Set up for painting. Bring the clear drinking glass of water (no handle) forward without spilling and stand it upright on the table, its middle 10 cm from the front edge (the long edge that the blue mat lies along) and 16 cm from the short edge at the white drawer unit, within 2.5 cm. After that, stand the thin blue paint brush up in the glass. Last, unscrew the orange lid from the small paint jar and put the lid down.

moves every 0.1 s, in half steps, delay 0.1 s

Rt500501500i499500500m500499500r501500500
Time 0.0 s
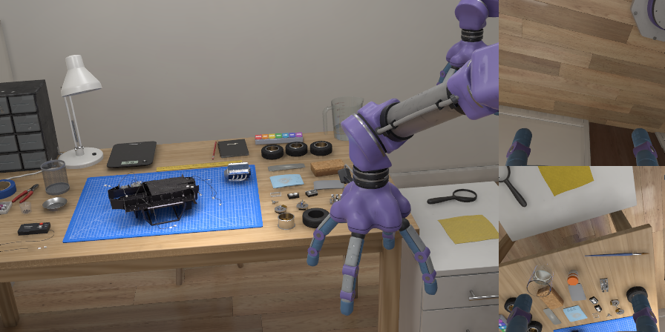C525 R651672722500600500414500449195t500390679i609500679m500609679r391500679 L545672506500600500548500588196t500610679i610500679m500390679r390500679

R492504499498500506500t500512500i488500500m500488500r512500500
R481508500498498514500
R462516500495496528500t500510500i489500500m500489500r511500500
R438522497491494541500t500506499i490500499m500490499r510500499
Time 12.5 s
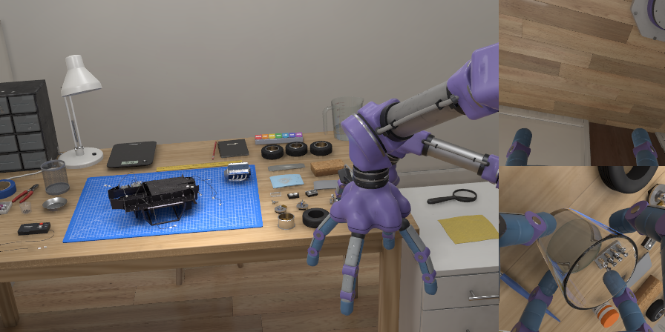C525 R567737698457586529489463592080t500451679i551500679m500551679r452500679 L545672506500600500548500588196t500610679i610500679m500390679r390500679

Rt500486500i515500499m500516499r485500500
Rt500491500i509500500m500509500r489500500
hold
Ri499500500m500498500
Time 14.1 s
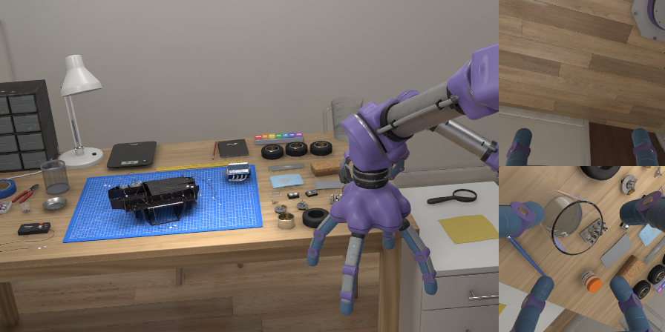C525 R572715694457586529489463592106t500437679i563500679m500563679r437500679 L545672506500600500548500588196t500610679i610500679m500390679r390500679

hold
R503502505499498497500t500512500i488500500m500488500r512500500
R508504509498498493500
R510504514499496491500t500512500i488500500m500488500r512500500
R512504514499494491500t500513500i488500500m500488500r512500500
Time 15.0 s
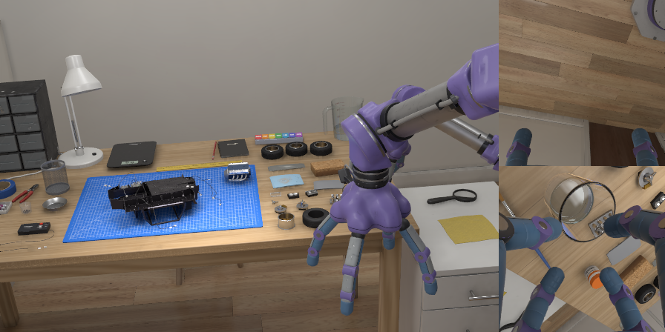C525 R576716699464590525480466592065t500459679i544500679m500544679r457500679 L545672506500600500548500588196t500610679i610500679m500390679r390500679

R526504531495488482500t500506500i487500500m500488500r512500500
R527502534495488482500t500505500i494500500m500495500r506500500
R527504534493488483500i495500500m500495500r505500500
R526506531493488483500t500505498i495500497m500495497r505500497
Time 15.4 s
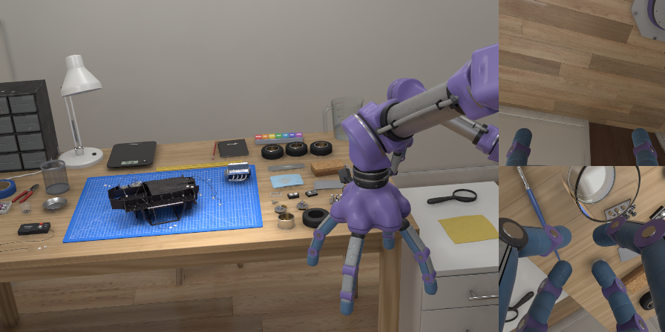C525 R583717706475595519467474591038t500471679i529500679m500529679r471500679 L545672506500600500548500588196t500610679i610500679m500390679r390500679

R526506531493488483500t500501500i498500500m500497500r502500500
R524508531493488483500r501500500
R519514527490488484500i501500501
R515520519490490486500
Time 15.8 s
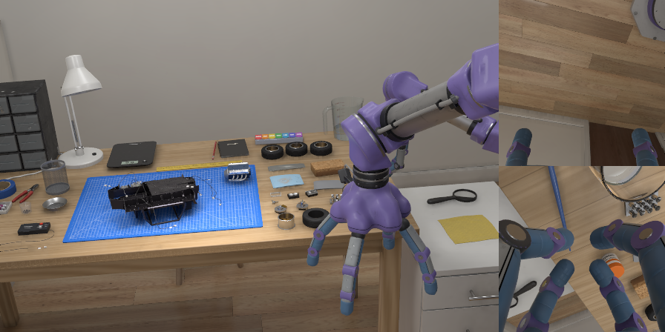C525 R588719713486598511456483588032t500474679i526500679m500526679r474500679 L545672506500600500548500588196t500610679i610500679m500390679r390500679

R512524514492490487500
R509526511494488487500
R504524508495492490500
R501520503496494492500
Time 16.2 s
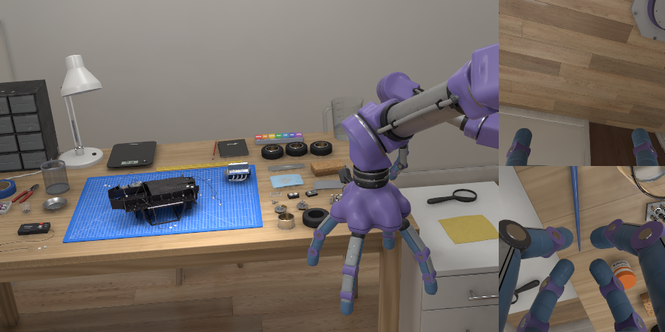C525 R591724716495600504447494585033t500474679i526500679m500526679r474500679 L545672506500600500548500588196t500610679i610500679m500390679r390500679

R499516502496496494500
R499514502497496495500
R500508500499498497500
hold
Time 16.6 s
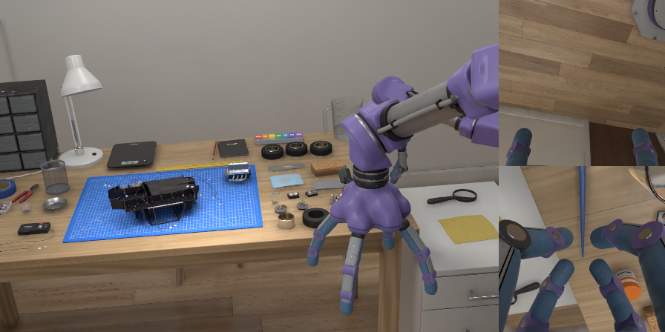C525 R592728717500600500444500583033t500474679i526500679m500526679r474500679 L545672506500600500548500588196t500610679i610500679m500390679r390500679

hold
hold
R500512500
R499524502
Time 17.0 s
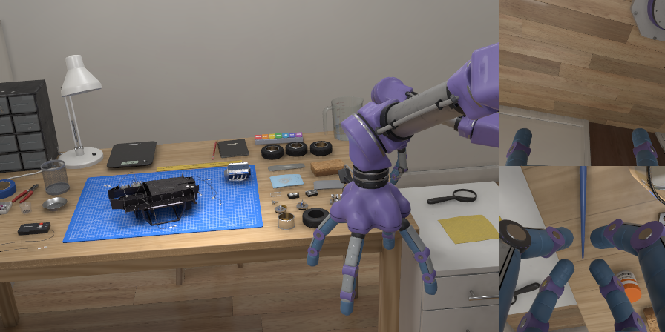C525 R592728717500600500444500583033t500474679i526500679m500526679r474500679 L545672506500600500548500588196t500610679i610500679m500390679r390500679

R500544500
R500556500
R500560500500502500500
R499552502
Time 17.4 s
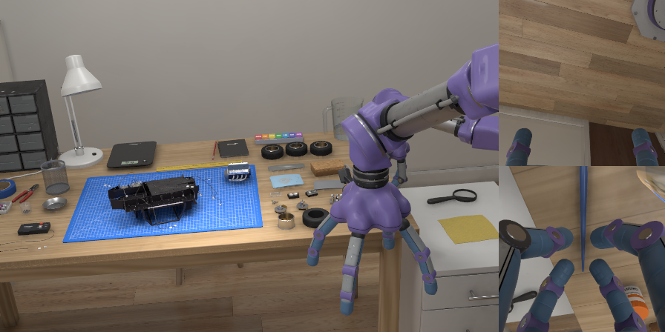C525 R592739717501600500444501583033t500474679i526500679m500526679r474500679 L545672506500600500548500588196t500610679i610500679m500390679r390500679

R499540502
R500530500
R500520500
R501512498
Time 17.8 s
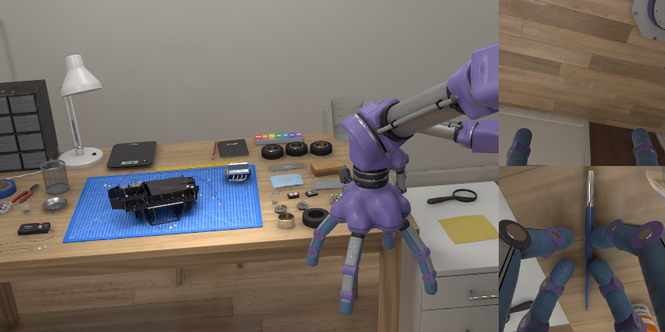C525 R591747717501600500445501583033t500474679i526500679m500526679r474500679 L545672506500600500548500588196t500610679i610500679m500390679r390500679

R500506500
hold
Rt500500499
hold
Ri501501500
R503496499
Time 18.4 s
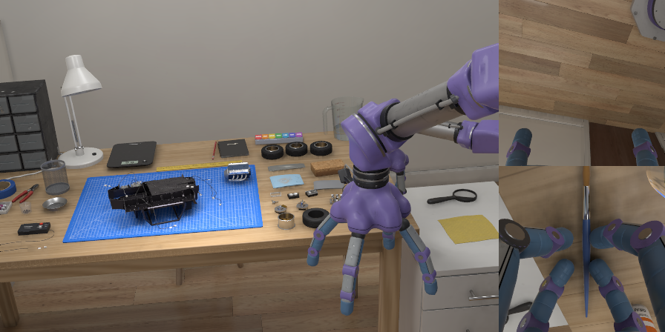C525 R591747717500600500445500583032t500474678i526499679m499525679r474500679 L545672506500600500548500588196t500610679i610500679m500390679r390500679

R501488503m501502500
R501476517m501501500
R501472530500498500500t500500501
R500486538
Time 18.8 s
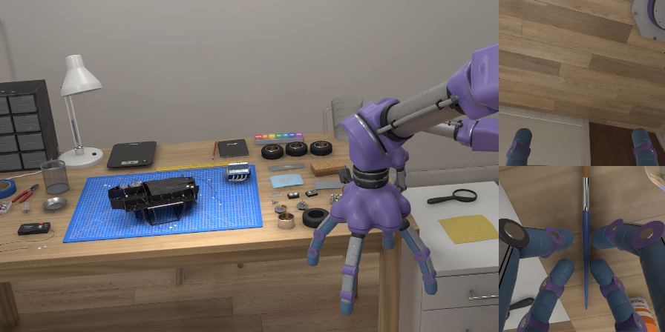C525 R592744719500600500445500583033t500474678i527500679m500527679r474500679 L545672506500600500548500588196t500610679i610500679m500390679r390500679

R501506536
R501518523
R501524509
R500520500
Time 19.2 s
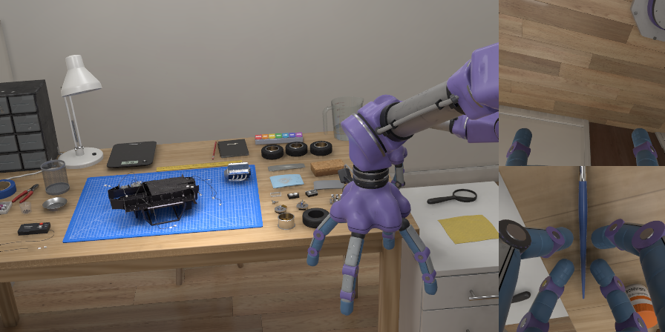C525 R592745725501600499444501583033t500474679i527500679m500527679r474500679 L545672506500600500548500588196t500610679i610500679m500390679r390500679

R500512500
R500506500
R500506500
hold
hold
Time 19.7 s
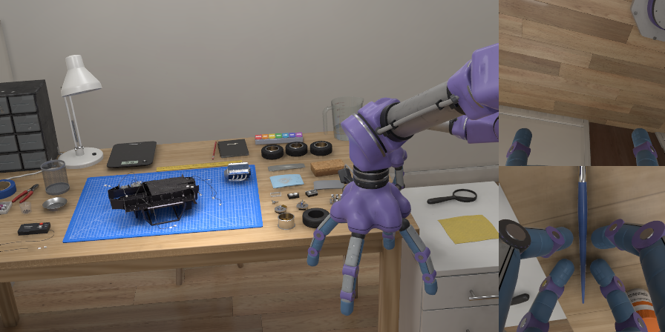C525 R592747725500600500444500583033t500474679i527500679m500527679r474500679 L545672506500600500548500588196t500610679i610500679m500390679r390500679

R500504500t500506500i495500500m500495500r505500500
R500502500
Rt500506500r505500500
Rt500506500i495500500m500495500r505500500
Rt500506500i495500500m500495500r505500500
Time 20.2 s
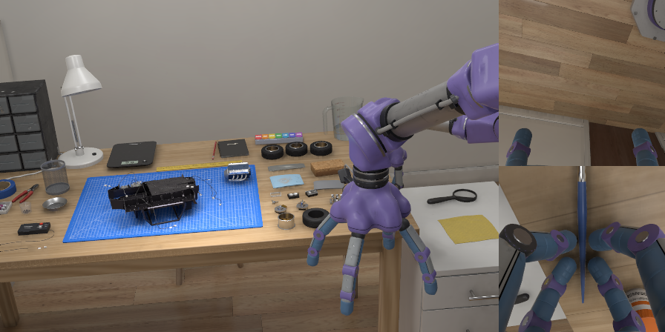C525 R592747725500600500444500583024t500479679i522500679m500522679r478500679 L545672506500600500548500588196t500610679i610500679m500390679r390500679

Rt500506500i495500500m500495500r505500500
Rt500506500i495500500m500495500r506500500
Rt500506500i495500500m500495500r506500500
Rt500506500i495500500m500495500r506500500
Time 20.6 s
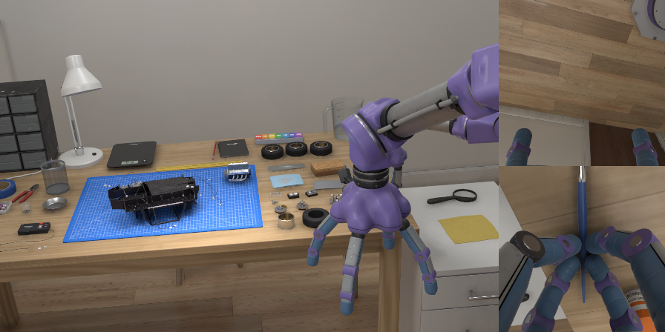C525 R592747725500600500444500583011t500486679i517500679m500517679r483500679 L545672506500600500548500588196t500610679i610500679m500390679r390500679

Rt500501499i499499499m500494499r506500499
Ri500499499m500499499r507500499
Rt500504498i497499498m499497498r504500498
Rt500508496i491500496m499493496r507500495
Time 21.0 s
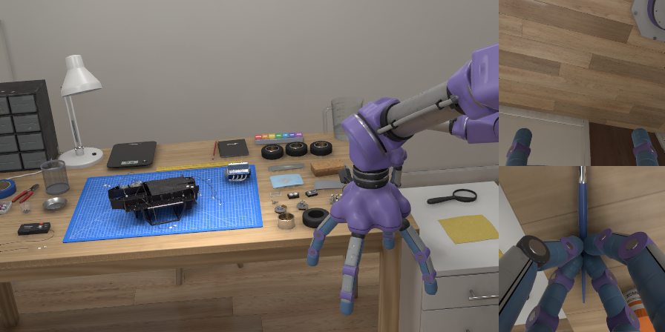C525 R592747726500600500444500583006t500488680i516500679m501514680r488500680 L545672506500600500548500588196t500610679i610500679m500390679r390500679

R499504497t500509497i490500496m499491496r508500495
Rt500508496
hold
R501500498t500507496i491499496m500491495r510498495
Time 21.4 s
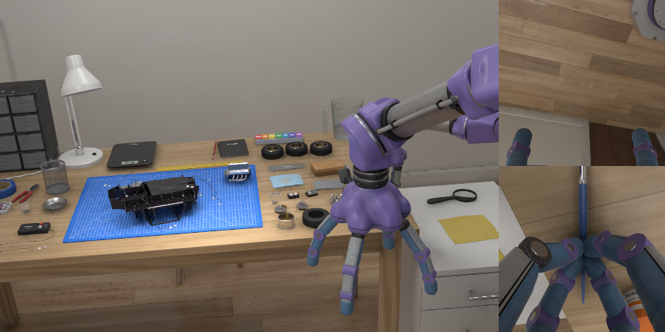C525 R592747725500600500444500583003t500491679i513501679m500513679r489502679 L545672506500600500548500588196t500610679i610500679m500390679r390500679

R500496500t500508496i490499495m500489494r511498494
R500486500t500509495i489499494m500488493r512498493
R500472500i488499492m500487492r513498492
R500460500t500510494i487499492m500486492r514498491
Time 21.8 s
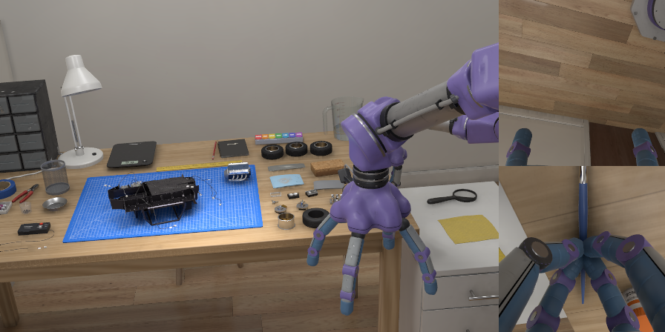C525 R592746725500600500444500583002t500491679i512501679m500513679r489502679 L545672506500600500548500588196t500610679i610500679m500390679r390500679

R500452500t500511494i486499491m500485491r515498491
R500458500
R502472501
R500486500m499485491
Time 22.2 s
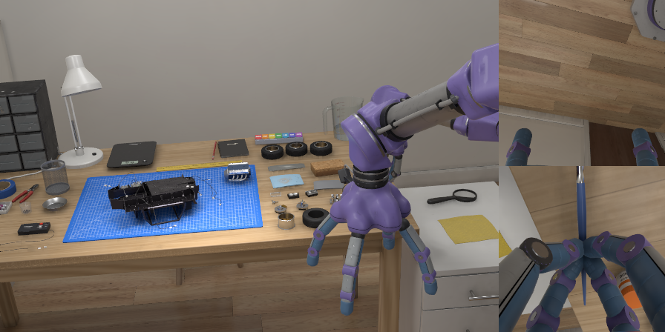C525 R592736725500600500444500583001t500492679i512501678m501512679r490502679 L545672506500600500548500588196t500610679i610500679m500390679r390500679

hold
R500500500
hold
R500498500
R500486500
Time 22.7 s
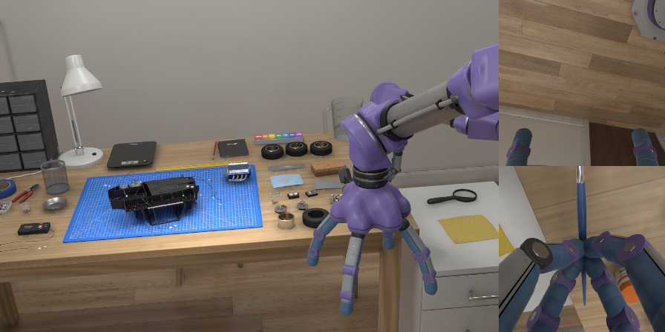C525 R592735725500600500444500583001t500492679i512501678m501512679r489502679 L545672506500600500548500588196t500610679i610500679m500390679r390500679

R500468500
R498448499504496501500
R494436498508492501500
R490438493515484500500
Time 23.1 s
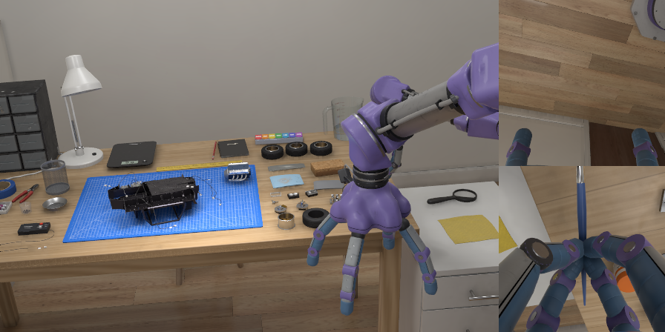C525 R592728725500600501443499582001t500492679i512501678m501512679r489502679 L545672506500600500548500588196t500610679i610500679m500390679r390500679

R487444489521480500500
R485450489525476500500
R485452489527474500500
R485454489527474500500
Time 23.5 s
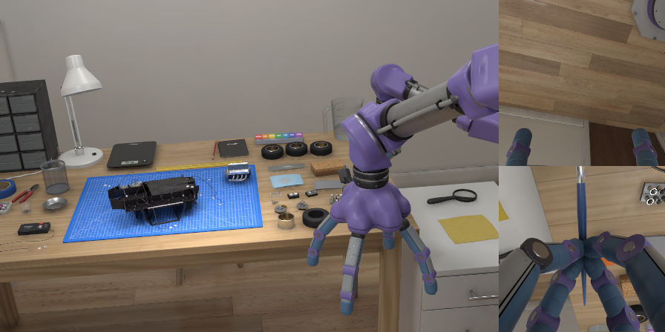C525 R589717724498599514434488574001t500492679i512501678m501512679r489502679 L545672506500600500548500588196t500610679i610500679m500390679r390500679

R485454489527476500500
R483454488527476502500
R485456489527474502500
R483460486527474502500
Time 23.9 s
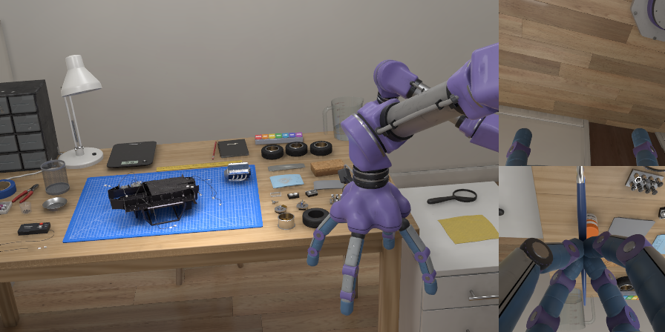C525 R585705722491593535421473554001t500492679i512501678m501512679r489502679 L545672506500600500548500588196t500610679i610500679m500390679r390500679

R478464484526476504500
R471474480525476508500
R465482478525476512500
R459490476525474514500
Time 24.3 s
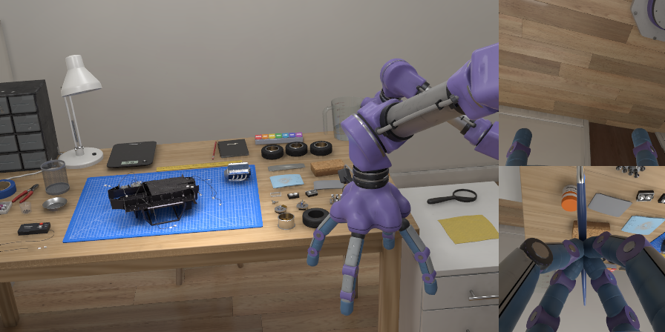C525 R580697720480585549413461532001t500492679i512501678m501512679r489502679 L545672506500600500548500588196t500610679i610500679m500390679r390500679

R456492473525474514500
R456494473524474516500
R456494473524474516500
R455494475524474516500
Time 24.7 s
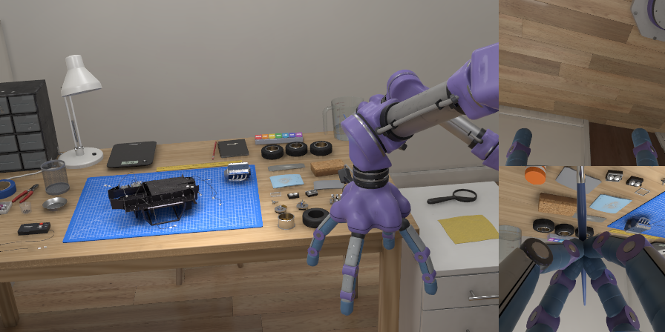C525 R570694714462572558414449507001t500492679i512501678m501512679r489502679 L545672506500600500548500588196t500610679i610500679m500390679r390500679

R456496473522474516500
R458500474520476515500
R463506478520478515500
R476526482515484511500
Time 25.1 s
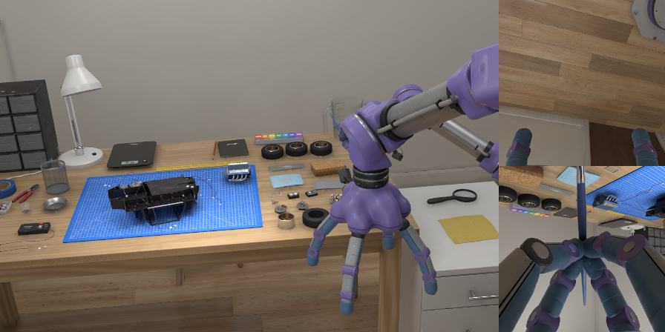C525 R561693709444557560421441483001t500492679i512501678m501512679r489502679 L545672506500600500548500588196t500610679i610500679m500390679r390500679

R490544484508490507500
R500560487503494505500
R507568492
R508564494
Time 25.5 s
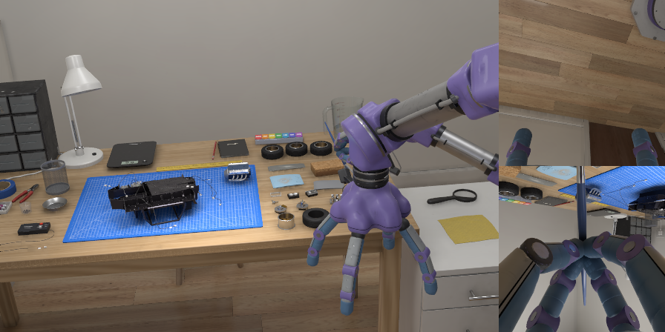C525 R557699706437550559426439472001t500492679i512501678m501512679r489502679 L545672506500600500548500588196t500610679i610500679m500390679r390500679

R509558492
R507546492
R506538496
R503524497
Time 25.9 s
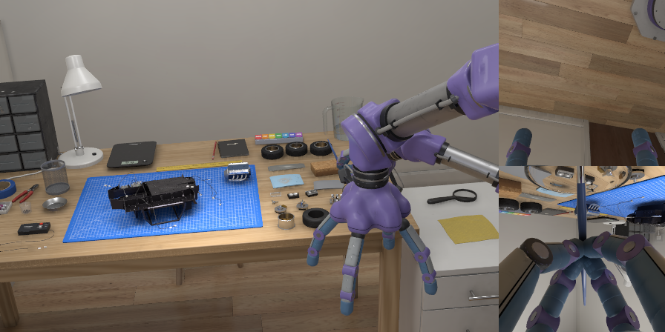C525 R559713704436549559427438472001t500492679i512501678m501512679r489502679 L545672506500600500548500588196t500610679i610500679m500390679r390500679

R503516497
R503508499
hold
hold
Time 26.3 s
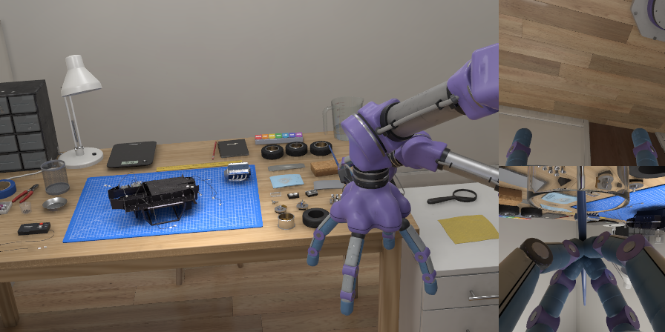C525 R559717704436549559427438472001t500492679i512501678m501512679r489502679 L545672506500600500548500588196t500610679i610500679m500390679r390500679

hold
Rt500507495i489499493m499489493r511498493 L486496504504502506500
R501496498t500490500i504499497m499503497r496498497 L469490511509504511500
R504492495t500479501i521499501m499520500r478498502 L446484518515508518500
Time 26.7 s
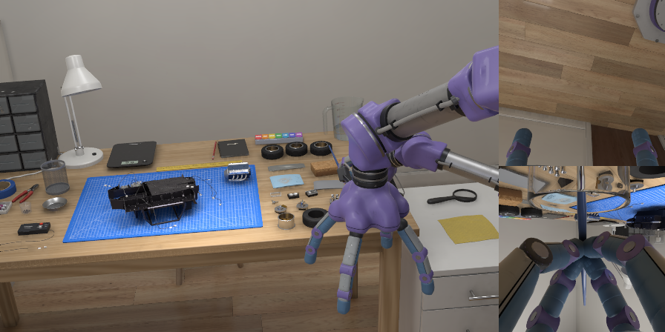C525 R559717704436549559427438472001t500492679i512501678m501512679r489502679 L544671507498600501548500588196t500610679i610500679m500390679r390500679

R506490494t500476501i526499502m499525501r474499501 L425476524519512525500
R511480491t500482500i522499503r477500502 L414468525524512531500
R514472488t500488499m500512501 L412462524525512533500
R518466491493506502500i504500500 L413456522522512535500
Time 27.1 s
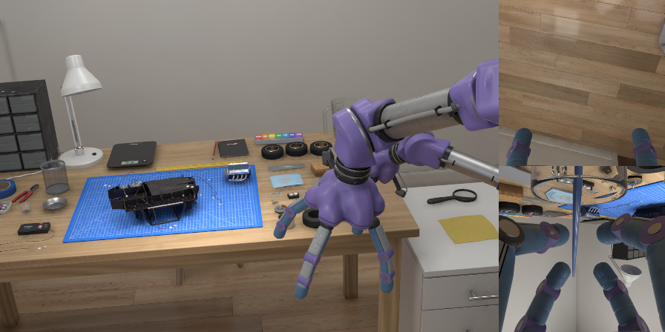C525 R561713702436549559427438472048t500467679i536500679m500535679r465500679 L527665513480596518556497583196t500610679i610500679m500390679r390500679

R521464500481512507500 L412452520522512536500
R522464516469520511500 L415448517521514538500
R520466528458528514500 L416444513519512538500
R519470540453536516500 L419440512519512540500
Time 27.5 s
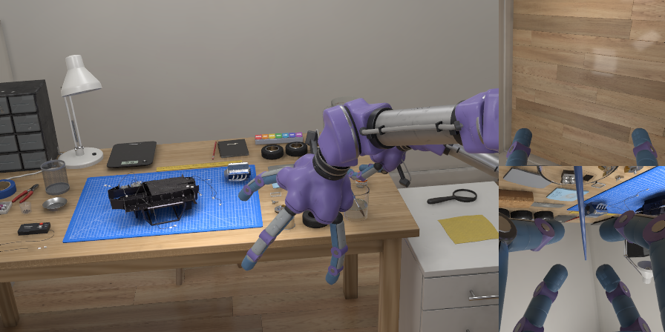C525 R566706703439555557429430491056t500462678i538500679m500537679r462500679 L508655517459584535564500576196t500610679i610500679m500390679r390500679

R519478544451540516500 L420434508518512542500
R517492543453540516500 L422432500518510542500
R516504549453542514500 L423428496516508543500
R515514551454546512500 L428426494513508544500
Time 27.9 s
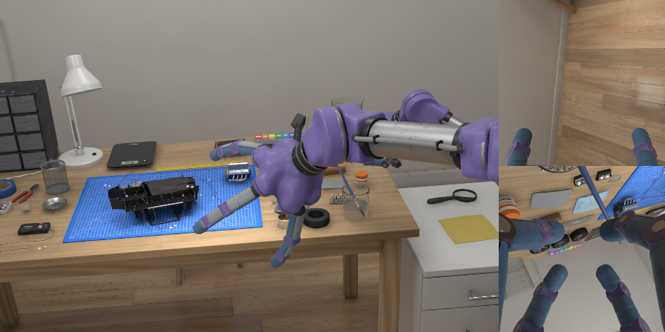C525 R570703712447567552442427536056t500462678i538500679m500538679r462500679 L490640518441565548569510572196t500610679i610500679m500390679r390500679

R516514549456548513500 L432426489513508544500
R516516549458550514500 L436424484512508546500
R516514549461550510500 L442424479512506546500
R512512540468542509500 L450434478509504543500
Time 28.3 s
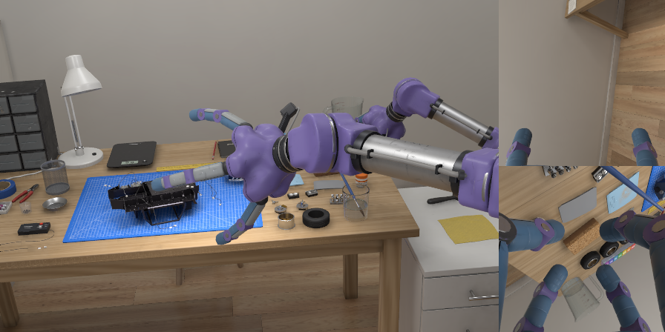C525 R573706721456577546466438571056t500462678i538500679m500538679r462500679 L477625516429543556568524569196t500610679i610500679m500390679r390500679

R510510533475536507500 L461446479507502538500
R510510528477532505500 L466450481507502536500
R507508523481528507500 L468454477507500532500
R506508521486524504500 L478470484504498520500
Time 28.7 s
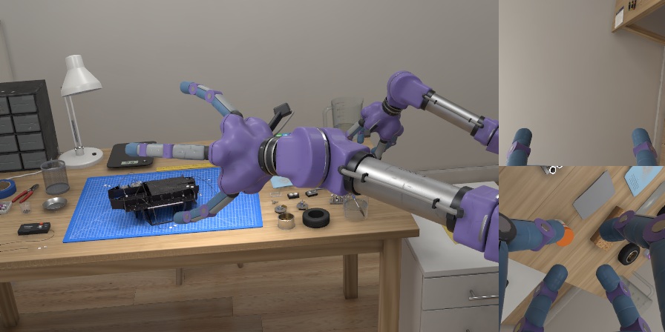C525 R576709729464585539495456590056t500462678i538500679m500538679r462500679 L467610511421516560560540569196t500610679i610500679m500390679r390500679

R506506521486524504500 L492488493501498509500
R507508519486522504500
R508506515489518503500
R504502508494510500500
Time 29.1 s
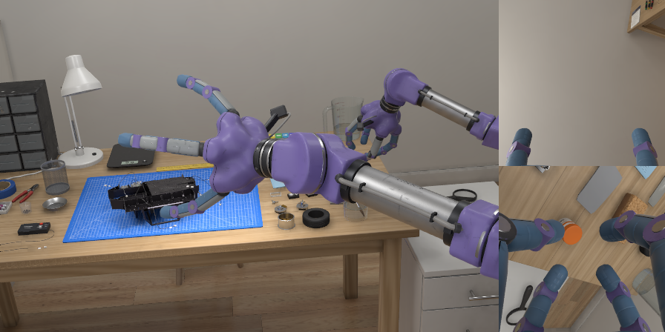C525 R578711733468588536512466593056t500462678i538500679m500538679r462500679 L466607510420510559557543570196t500610679i610500679m500390679r390500679

hold
hold
hold
R501506504497508501500 L490486491500500513500
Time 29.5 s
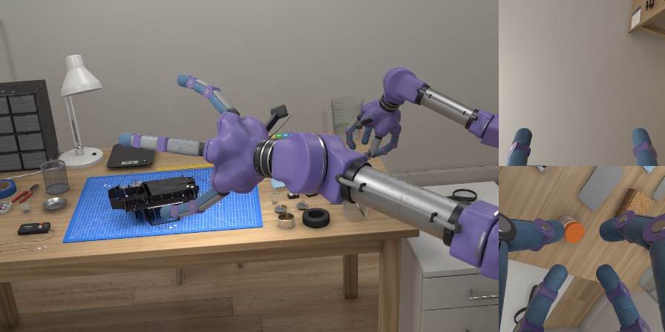C525 R578711734469588535514468594056t500462678i538500679m500538679r462500679 L466607510420510559557543570196t500610679i610500679m500390679r390500679

R503510509492516504500 L489484488501500515500
R505510512489518503500 L496492494
R505510512489518503500
R505510512489518503500
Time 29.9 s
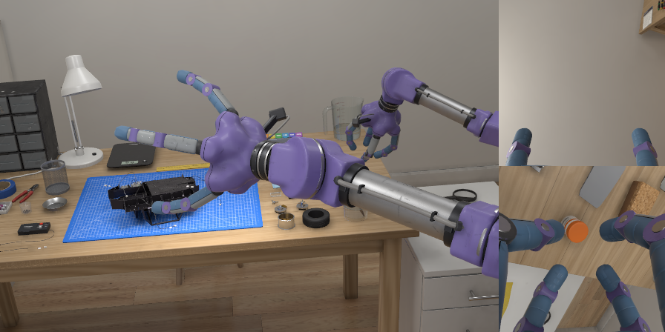C525 R579713736471590533525474593056t500462678i538500679m500538679r462500679 L464605509419505559554547570196t500610679i610500679m500390679r390500679

R503506509493516502500
R503504505
hold
R500500500500500500500
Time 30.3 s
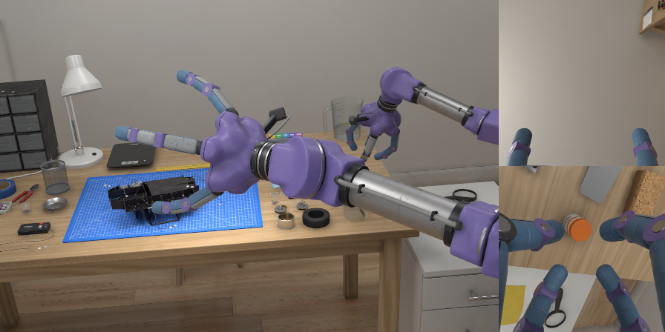C525 R579715737473591532534478592056t500462678i538500679m500538679r462500679 L464605508419505559554547570196t500610679i610500679m500390679r390500679

hold
R501502503498502499500 L499500497497498503500t500489500i489500500m500511500r511500500
R503506505496508501500 L496498494491498510500t500488500i488500500m500512500r512500500
R501512509491518501500 L491494489484496518500t500489500i489500500m500511500r511500500
R501518515488526505500 L484488478474494529500t500493500i489500500m500511500r511500500
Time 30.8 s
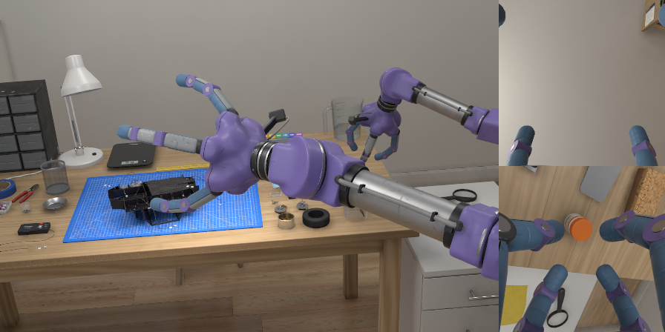C525 R580715738474591531536480591056t500462678i538500679m500538679r462500679 L464605508419504558552550569182t500601679i601500679m500399679r399500679

R503524518486532506500 L478486472467492538500t500495500i489500500m500511500r511500500
R506528521482538505500 L477484467466492541500t500495500i489500500m500511500r511500500
R503530522482538505500 L475482467469492545500t500494500i489500500m500511500r511500500
R500536521486532504500 L475484467473492546500t500493500i489500500m500511500r511500500
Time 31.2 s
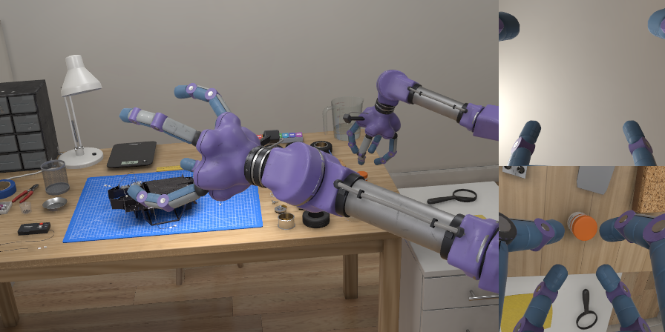C525 R580720741477594526557491582056t500462678i538500679m500538679r462500679 L459601502416495554532576556162t500593679i588500679m500412679r412500679

R498538518491524503500 L479490474476492543500t500492500i489500500m500511500r511500500
R495534515493514502500 L483496482479494538500t500491500i489500500m500511500r511500500
R494532513497508501500 L486500485483494534500t500491500i488500500m500512500r512500500
R493536510500504500500 L487508489484494537500t500491500i488500500m500512500r512500500
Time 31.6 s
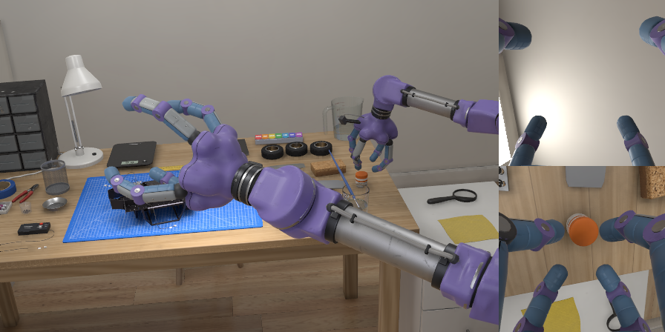C525 R580727745480595522571499571056t500462678i538500679m500538679r462500679 L455598497417481552506590542142t500585679i577500679m500423679r423500679

R491538510500502500500 L487518496482496543500t500491500i488500500m500512500r512500500
R491534510 L489530507482498543500t500491500i488500500m500512500r512500500
R494530506 L494542517483500539500t500489500i488500500m500512500r512500500
R497522503 L498540520488500532500t500488500i488500500m500512500r513500500
